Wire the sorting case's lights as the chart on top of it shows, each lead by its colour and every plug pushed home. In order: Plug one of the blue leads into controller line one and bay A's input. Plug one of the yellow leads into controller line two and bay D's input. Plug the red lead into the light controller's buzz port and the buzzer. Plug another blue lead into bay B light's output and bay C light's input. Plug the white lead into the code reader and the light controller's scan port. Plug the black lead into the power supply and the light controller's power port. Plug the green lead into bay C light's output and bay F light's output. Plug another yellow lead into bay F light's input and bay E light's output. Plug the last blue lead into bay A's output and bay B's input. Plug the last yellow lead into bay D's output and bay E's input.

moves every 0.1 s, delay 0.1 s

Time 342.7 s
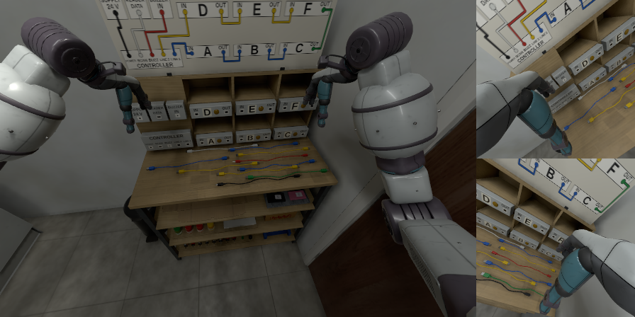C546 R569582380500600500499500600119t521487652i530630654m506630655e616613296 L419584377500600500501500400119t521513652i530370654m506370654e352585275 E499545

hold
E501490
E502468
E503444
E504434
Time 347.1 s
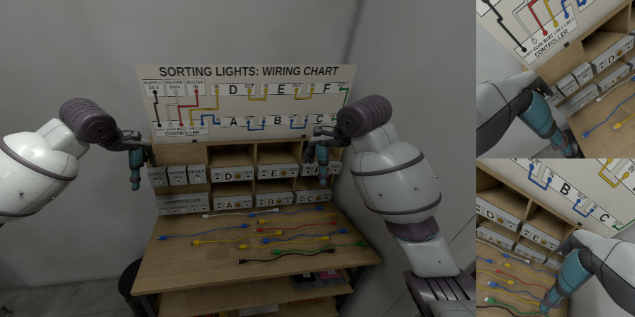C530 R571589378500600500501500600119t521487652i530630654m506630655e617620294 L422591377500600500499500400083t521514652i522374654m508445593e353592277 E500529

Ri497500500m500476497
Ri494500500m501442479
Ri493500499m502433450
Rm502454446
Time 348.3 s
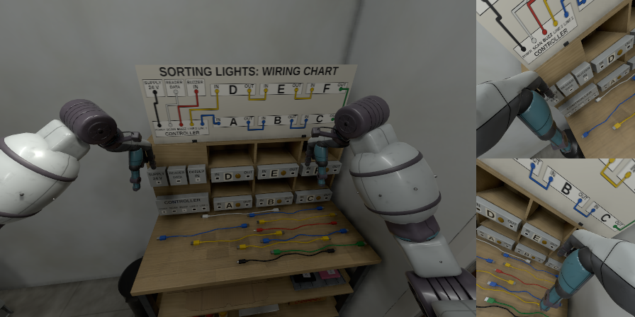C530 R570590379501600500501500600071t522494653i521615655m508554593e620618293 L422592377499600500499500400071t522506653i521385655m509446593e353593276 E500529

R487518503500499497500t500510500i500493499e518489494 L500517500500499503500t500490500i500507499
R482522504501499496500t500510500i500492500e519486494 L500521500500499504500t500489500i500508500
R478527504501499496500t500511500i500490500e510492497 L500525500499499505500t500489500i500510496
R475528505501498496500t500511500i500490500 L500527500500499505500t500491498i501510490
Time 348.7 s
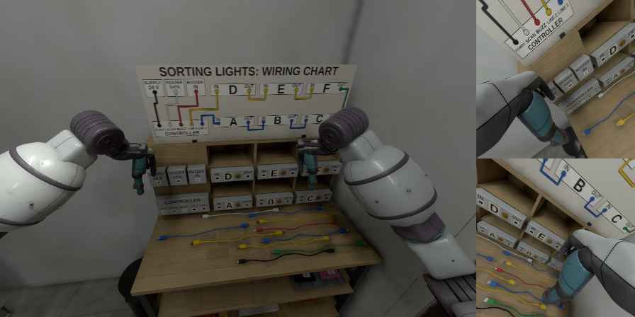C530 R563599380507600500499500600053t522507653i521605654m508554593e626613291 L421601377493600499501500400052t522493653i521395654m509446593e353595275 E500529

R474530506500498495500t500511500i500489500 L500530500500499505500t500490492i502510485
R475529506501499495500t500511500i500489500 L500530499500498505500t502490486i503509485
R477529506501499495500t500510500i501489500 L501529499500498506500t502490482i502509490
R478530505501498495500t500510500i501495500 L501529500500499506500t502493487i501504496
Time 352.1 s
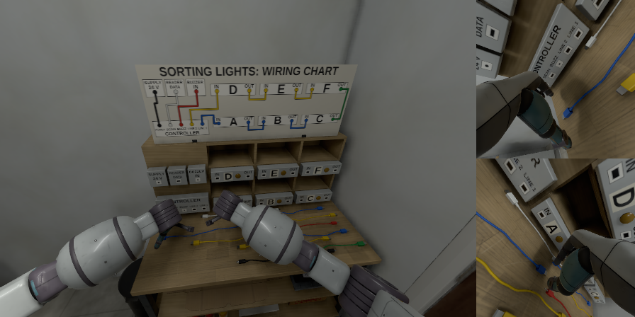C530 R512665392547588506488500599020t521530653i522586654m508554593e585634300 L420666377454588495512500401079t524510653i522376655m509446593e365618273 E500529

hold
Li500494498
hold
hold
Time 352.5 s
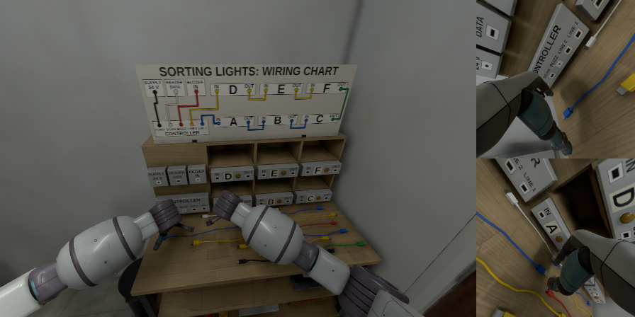C530 R512665392547588506488500599020t521530653i522586654m508554593e585634300 L420666377454588495512500401083t522513652i522374654m509446593e365618273 E500529

R500501500t500502500i500499500 L500501500t499493501i499504500
R499502499500499500500 L500503499t499489502i499508501
R498504499t501512498i501489498m500500497 L500505499500499500500t500487501i500509500
R497505499499499500500t500502500i500499500m501500500 L500505500t500489500i500506499
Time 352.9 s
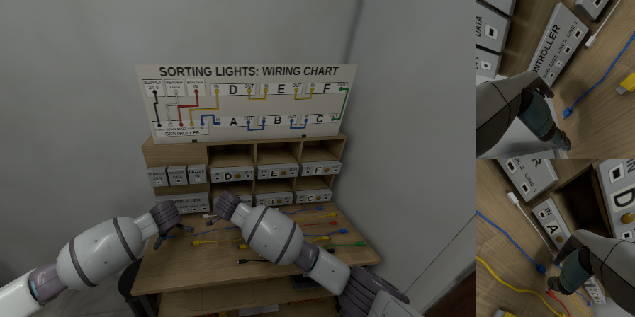C530 R512666392547588506487500599015t521534653i523583654m508554592e585634300 L420667377454588494513500401068t521503654i521384656m509446593e365618273 E500529

R497506499499498500500t501505499i501495499m500500499 L500505500500499500500t500490500
R497507499500498500500t501512497i502489497m500500497 L500505499500499500500t500490500i500505499
R497507499500498500500t500499500i500501500m500500501 L500506499t500489500i500507500
R497506499t499493502i499506502m500500502 L500506500500499500500t500490500i500510500
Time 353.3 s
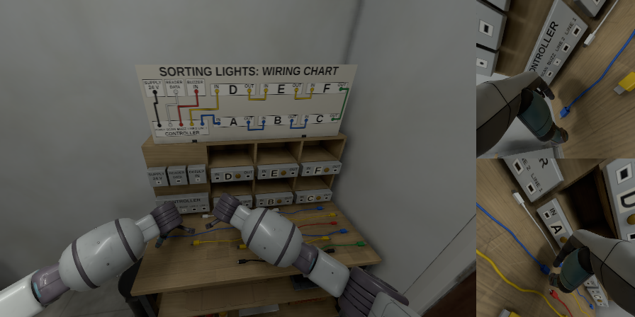C530 R510669392546588507485500599001t522543651i524574652m509554590e584635299 L420669376454588494514500401051t521490653i521391655m509446593e366619272 E500529

R497506500500498500500 L499506500t500490500i500510500
R497507499 L499505500500499500500t500490500i500510500
R498505499500499500500 L499504500500499501500t500491500i500510500
R498503500 L500503500t500491500i501511500
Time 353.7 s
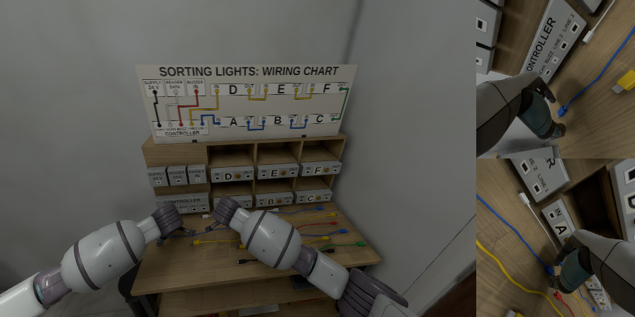C530 R509671391546588508483501599015t521533653i523583655m509554593e584636298 L419671376453588493515500401032t521478653i521404655m509446593e367620272 E500529

L501501500500499500500t500491500i501511500
R500501500 Lt500492500i501506500
L500500501t500497500i500505500
Lt500501500i500502500
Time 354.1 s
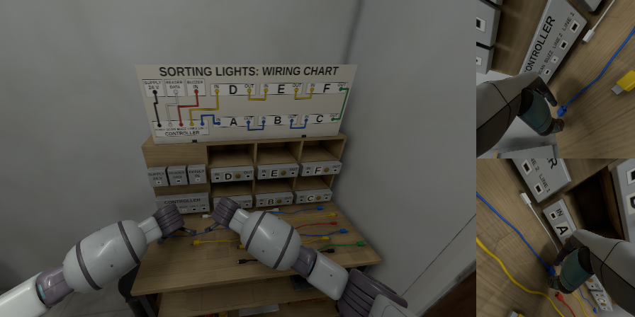C530 R509672391546588508483500598015t521533653i523583655m509554593e584636298 L419672376453588492516500401019t521469654i523414655m509446593e367620273 E500529

Lt501495499i501508499m500500498
R500501500 L500501500t500499500i500502500m500500499
R500502500 L500502500t501492498i501507498m500500498
R500503500 L500504500t500501500i500498500m500500501
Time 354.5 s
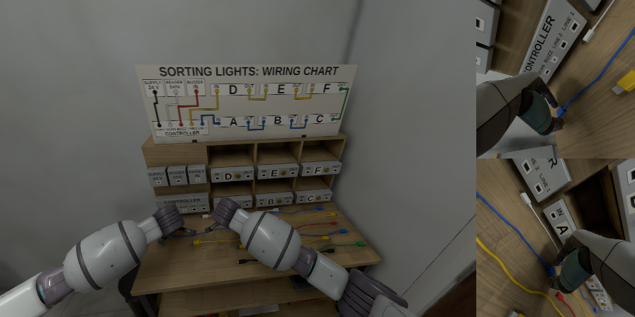C530 R509672391546588508483500598015t521533653i523583655m509554593e584636298 L419672376454588492516500401013t522466653i523419654m509446592e367621273 E500529

R499504500 L500504501
R499505500 L500505501t499503501i499496501
R499505500500499500500 L500504502
R500503500 L500503501
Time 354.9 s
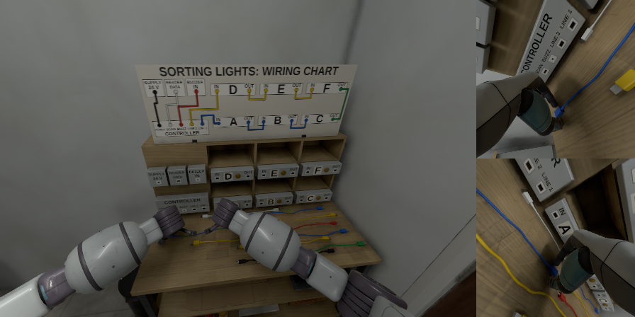C530 R508674391546588508482500598015t521533653i523583655m509554593e583636297 L419674377454588492516500401015t521467653i523418655m509446593e368621273 E500529

R500502500 L500503501
Li500499500
hold
Li500498500
hold
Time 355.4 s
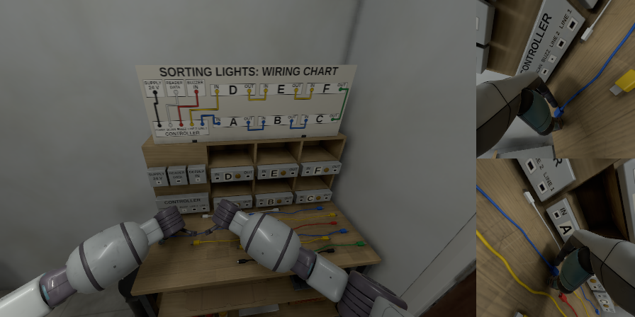C530 R508674392546588508482500598015t521533653i523583655m509554593e583637298 L419674377453588493516501401015t521467653i523417655m509446593e368622273 E500529

Li500498501
hold
R500501501
Ri499501500
Li500497501
hold
R500502501
R501503501 L499505501i500497500
R500504501 L498506500
R500505501500500500500 L498506500
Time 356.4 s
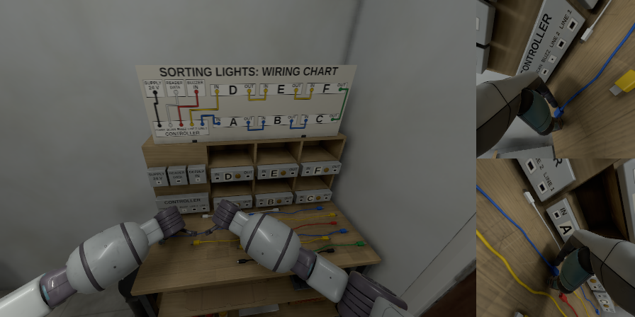C530 R508674392546588509482500598016t521533653i523583655m509554593e583637298 L419674378453588493516501401015t521467653i523418655m509446593e368622273 E500529

Li500496501
hold
Lt501501500
Rt501500500
hold
L498507501
R500506502 Le498498500
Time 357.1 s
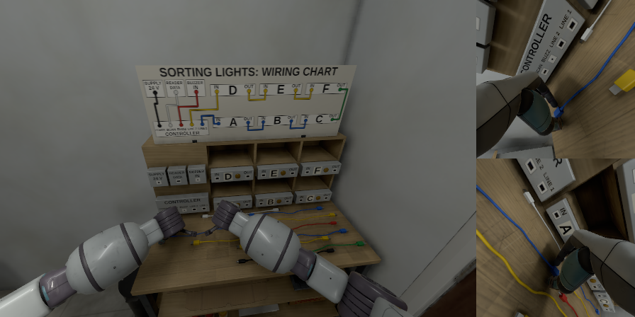C530 R508674392546588509482499598015t521533653i523583655m509554593e583637298 L419674378453588493516501401015t521467653i523417655m509446593e368622273 E500529

Ri499502501
L498508501
Li499496501
hold
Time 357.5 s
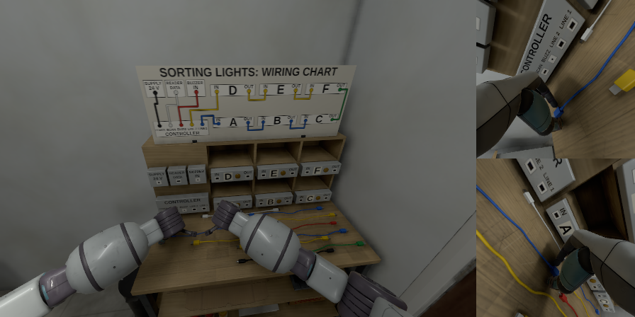C530 R508674392546588510482499598015t521533653i523582655m509554593e583637298 L419674378453588494516502401015t521467653i523417655m509446593e367621274 E500529

Lt502501501
R501507501t502500500
R500508501 L498509501i500495501
Ri500503500 Lt502502500
R500508502
hold
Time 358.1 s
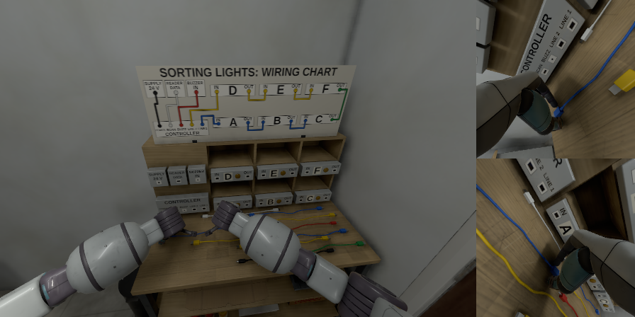C530 R508674392546588510482499598015t521533653i523583655m509554593e583637298 L419674378453588494516501401015t521467653i523417655m509446593e367621274 E500529

Li499495500
Lt502502501
R500507502 L498508501
R500505502 L498506502
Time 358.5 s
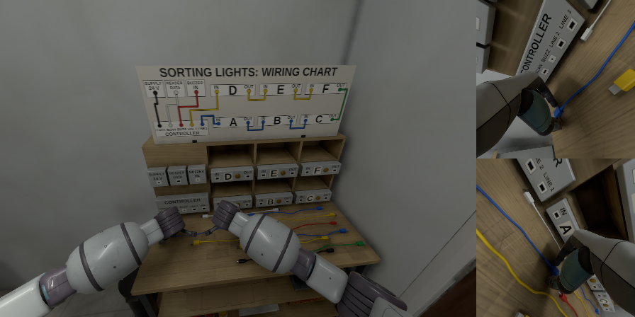C530 R508674392546588509482499598015t521533653i523583655m509554593e583637298 L419674378453588493516501401015t521466653i523416654m509446593e367621274 E500529

Lt501497500i500503500m500500499
Lt501493498i501507499m500501496
R500505501t502500500i499503501 Lt501491498i501508499
Re502498501 Lt501495499i501506499m500500496
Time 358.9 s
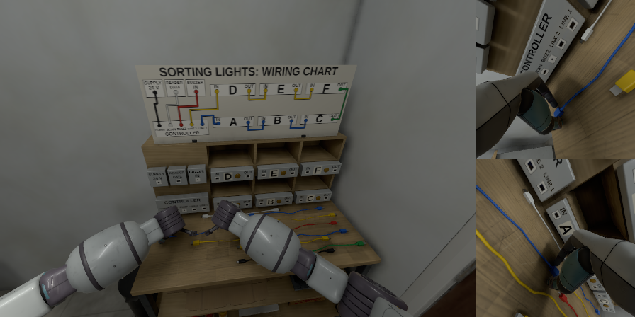C530 R508674392546588509482499598016t521532653i523583654m509554593e583637298 L419674378453588493516501401010t521463652i523418654m509446591e368621274 E500529

L499506499t500506501i500498500m500499503
Li500497501m500500503
Ri499504500 Lm500500503
L499505500t500505501i500497501m500500501
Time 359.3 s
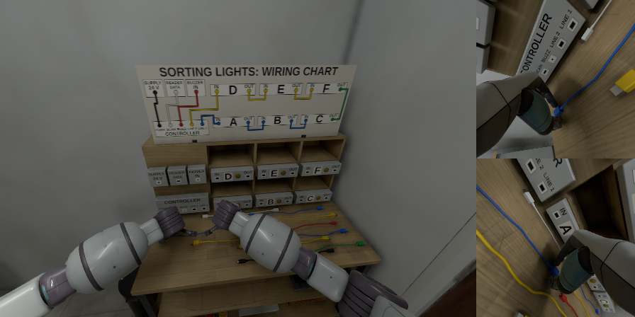C530 R508674392546588509482499598015t522533653i523583655m509554593e584636298 L419674378453588494516501401013t521466653i523418655m509446592e367621273 E500529

R501504501 L498504500
R501503501 L498503500t500503501
R501502501t500502500i500499500 L498502500
R501501501t500506499i501494499m500500498 L499501500t500499500
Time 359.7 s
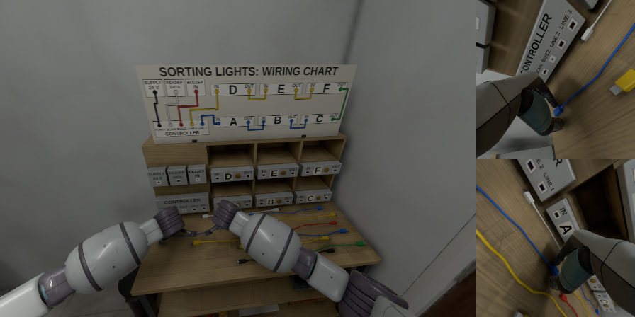C530 R508674391546588509482500598016t522533653i523585655m509554593e584636298 L419674377453588493516501401017t521469654i523417655m509446592e367621273 E500529

Rt500510498i501490498m500499496 L499500500
Rt499498500i500500501m500500501 Li499498500
Ri499504501 Li499500500
Li500501500
